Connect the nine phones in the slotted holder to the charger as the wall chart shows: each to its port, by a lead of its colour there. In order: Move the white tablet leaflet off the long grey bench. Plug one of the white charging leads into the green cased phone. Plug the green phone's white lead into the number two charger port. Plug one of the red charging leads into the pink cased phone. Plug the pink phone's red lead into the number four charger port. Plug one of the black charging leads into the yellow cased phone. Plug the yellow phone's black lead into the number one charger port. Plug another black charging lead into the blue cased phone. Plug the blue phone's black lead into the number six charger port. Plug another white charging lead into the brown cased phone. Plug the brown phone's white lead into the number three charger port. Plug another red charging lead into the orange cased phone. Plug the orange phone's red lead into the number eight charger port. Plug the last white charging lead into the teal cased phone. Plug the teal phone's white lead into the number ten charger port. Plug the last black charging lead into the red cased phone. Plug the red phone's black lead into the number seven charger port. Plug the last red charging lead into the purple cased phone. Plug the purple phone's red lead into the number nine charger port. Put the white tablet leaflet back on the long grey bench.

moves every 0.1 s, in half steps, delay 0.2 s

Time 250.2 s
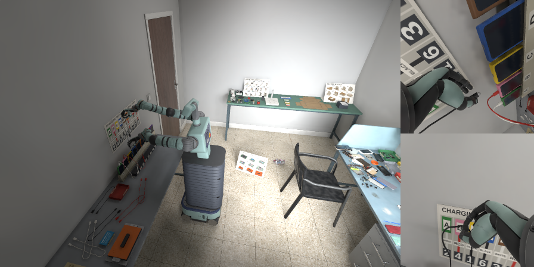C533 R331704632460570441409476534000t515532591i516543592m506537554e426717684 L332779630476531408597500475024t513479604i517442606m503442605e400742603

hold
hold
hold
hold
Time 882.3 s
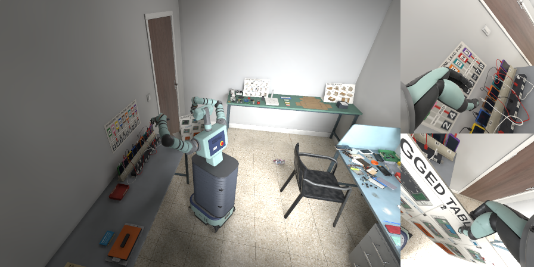C533 R476757730530594482434534567000t513532604i518541605m504543605e543732752 L390730637474594523572535439028t513481604i518440605m504440605e442706543

B495512520
B498506510
B500509514
B501519527
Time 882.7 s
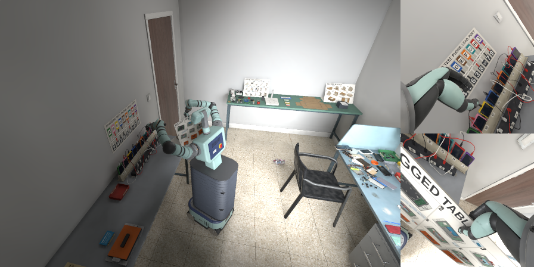C533 R466757719531594484429534562000t514532604i518541605m504543605e532732746 L388730620472594521576535445028t513481604i518440605m504440605e446706530

B501529542
B501537554
B501543563
B500546567
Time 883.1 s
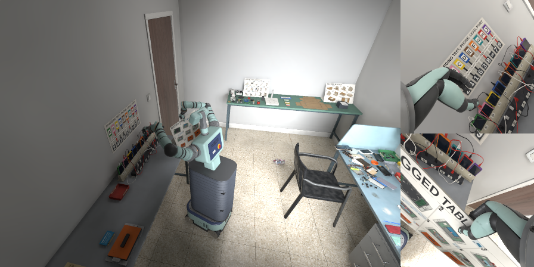C533 R451758707532594486424534555000t514532604i518541605m504543605e516732740 L382730601470594517581534452028t513481604i518440605m504440605e448707518

B500545567
B500542564
B500537555
B500530544
